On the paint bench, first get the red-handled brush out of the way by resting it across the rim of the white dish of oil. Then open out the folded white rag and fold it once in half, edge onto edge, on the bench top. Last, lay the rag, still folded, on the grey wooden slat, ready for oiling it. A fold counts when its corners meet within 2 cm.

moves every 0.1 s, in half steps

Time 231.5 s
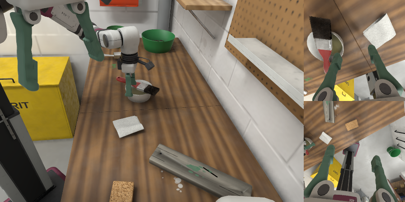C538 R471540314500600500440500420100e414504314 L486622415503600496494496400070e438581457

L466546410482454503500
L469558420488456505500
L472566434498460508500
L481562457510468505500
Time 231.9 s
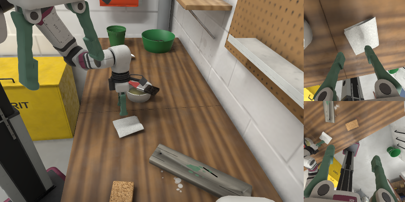C538 R471540315500600500440500420100e414504314 L479634398502599488528488405056e427597435

L491550479520478503500
L496528492514488501500
hold
hold
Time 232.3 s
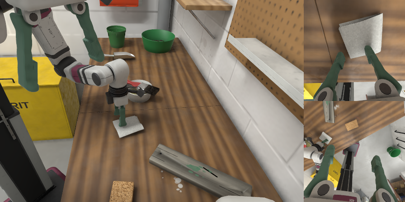C538 R471540314500600500440500420100e414504314 L478641395501600498539498408056e424599423

hold
hold
L500500500
L500504496502500500500
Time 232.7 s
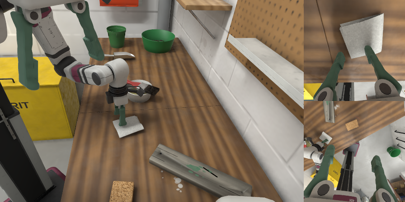C538 R471540315500600500440500420100e414504314 L478641395501600497539497408056e424599423

L498508492502498500500
L495512490502496500500
L496514492
L498514496500498500489
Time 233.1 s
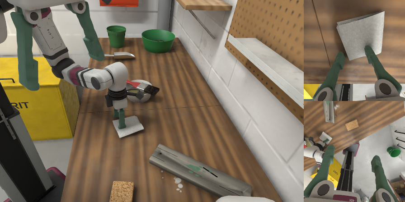C538 R471540315500600500440500420100e414504314 L477644393501600499540499408056e422600420

L500510498
L502506496500500500478
L504504494
L503504490500500500468
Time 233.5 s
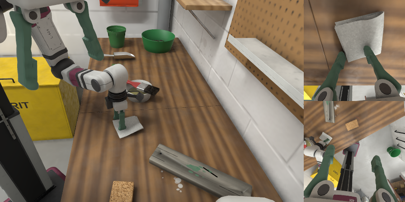C538 R471540315500600500440500420100e414504314 L477645393501600499541498409048e422600419

L503502488
L505502488500500502490
L505502490500500502490
L505502490500500500490
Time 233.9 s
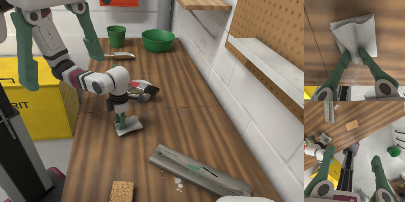C538 R471540314500600500440500420100e414504314 L478645390501600499541499409022e424600417

L505502488500500500490
L505502488500500500490
L505504490500500500490
L504504494502500500490
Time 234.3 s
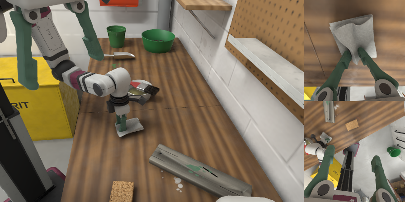C538 R471540315500600500440500420100e414504314 L479646387501600499541498409016e425599415

L502502498502500500492
L500502500500500500492
L498502500498500500491
L500502500500500500491
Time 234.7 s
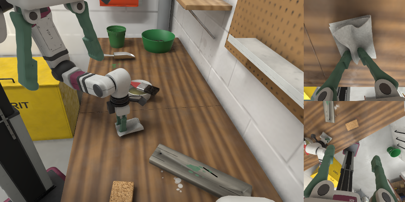C538 R471540315500600500440500420100e414504314 L480646387501600499541499409019e425599414

L500502500500500500491
L500502500500500500493
L500502500500500500495
L500500500500500500495
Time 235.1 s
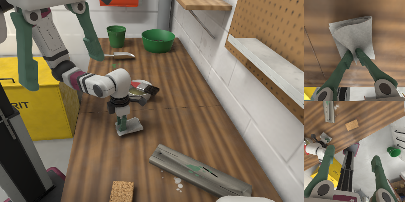C538 R471540314500600500440500420100e414504314 L480646387501600499541499409008e425599414

hold
hold
hold
hold
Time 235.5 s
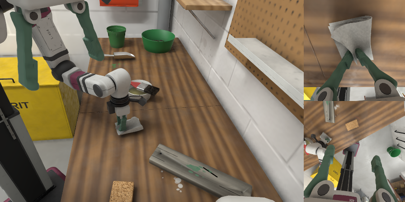C538 R471540315500600500440500420100e414504314 L480646387501600499541499409007e425599414

hold
hold
hold
hold
